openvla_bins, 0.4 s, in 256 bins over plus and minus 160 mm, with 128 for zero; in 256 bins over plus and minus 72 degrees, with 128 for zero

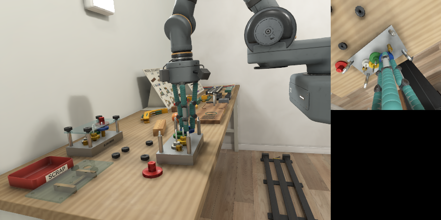R 68 49 689, 9 98 19, 21 -20 96, 23. Base. Camera 1062, -8 -98 -19

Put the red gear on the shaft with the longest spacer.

127 116 125 128 128 128 47 128 128 128
